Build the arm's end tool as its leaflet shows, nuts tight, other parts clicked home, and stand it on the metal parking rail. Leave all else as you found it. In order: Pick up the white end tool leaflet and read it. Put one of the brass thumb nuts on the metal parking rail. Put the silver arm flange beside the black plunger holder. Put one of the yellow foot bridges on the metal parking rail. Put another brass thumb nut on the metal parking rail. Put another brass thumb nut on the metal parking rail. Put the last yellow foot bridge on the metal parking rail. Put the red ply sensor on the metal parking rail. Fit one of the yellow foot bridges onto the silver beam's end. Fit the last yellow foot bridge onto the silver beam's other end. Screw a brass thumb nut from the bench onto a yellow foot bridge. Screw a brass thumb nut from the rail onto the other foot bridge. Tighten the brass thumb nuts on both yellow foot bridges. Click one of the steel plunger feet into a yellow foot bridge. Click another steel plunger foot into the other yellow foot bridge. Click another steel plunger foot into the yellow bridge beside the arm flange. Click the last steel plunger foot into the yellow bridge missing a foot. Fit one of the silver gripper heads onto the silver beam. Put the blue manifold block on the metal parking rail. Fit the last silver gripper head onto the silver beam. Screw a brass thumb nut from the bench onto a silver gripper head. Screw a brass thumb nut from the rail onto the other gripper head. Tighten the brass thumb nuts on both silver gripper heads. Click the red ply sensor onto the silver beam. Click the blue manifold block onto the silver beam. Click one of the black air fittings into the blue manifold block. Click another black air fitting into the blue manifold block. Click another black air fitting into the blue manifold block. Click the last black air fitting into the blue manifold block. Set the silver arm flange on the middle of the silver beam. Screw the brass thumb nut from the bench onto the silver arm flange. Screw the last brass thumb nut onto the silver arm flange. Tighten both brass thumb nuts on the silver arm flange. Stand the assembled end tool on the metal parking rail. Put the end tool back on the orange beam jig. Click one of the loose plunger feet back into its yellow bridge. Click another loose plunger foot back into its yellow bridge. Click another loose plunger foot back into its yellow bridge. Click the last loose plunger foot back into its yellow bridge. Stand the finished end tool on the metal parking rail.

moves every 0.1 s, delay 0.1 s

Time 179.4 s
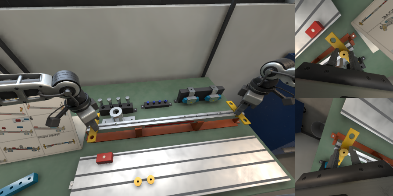C546 R605606335500600500432500427033e627538268 L447606316500600500421500562033e388533277 E493546

L500500500500444500500
L500500500500445501500
L500500500500457501500
L500500500500479500500
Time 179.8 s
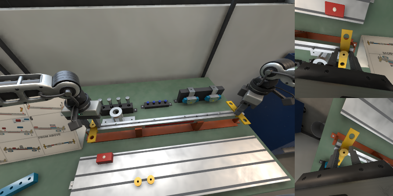C546 R605607335500600500432500427033e627538268 L446606316500600500401500486033e388534277 E493546

hold
hold
L500500500500500500500
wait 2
L500500500500500500467
hold
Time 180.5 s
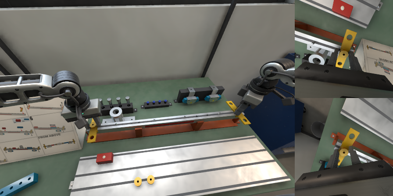C546 R605607335500600500432500427033e627538268 L446606316500600500403500476033e388534277 E493546

hold
hold
L500500500500512500500
L500500500500532500500e500495501
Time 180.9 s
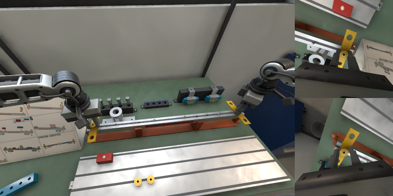C546 R605607335500600500432500427033e627538268 L446606316500600500403500478024e388534277 E493546

L500500500500547500500
L500500500500552500500
L500500500500553500500
L500500500500553500500
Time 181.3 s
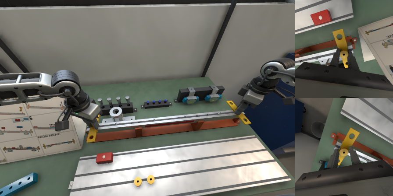C546 R605606335500600500432500427033e627537268 L446606316500600500410500544023e388533277 E493546

L500500500500553500500e500497501
L500500500500553500500
L500500500500553500500
L500500500500553500500
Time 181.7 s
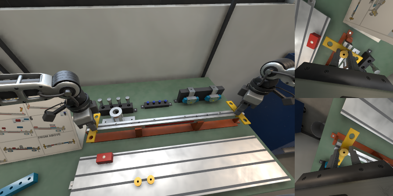C546 R605606335500600500432500427033e627537268 L446606316500600500466500594023e388532277 E493546

L500500500500553500500e502496501
L500500500500554500500
L500500500500552500500
L500500499500547500500
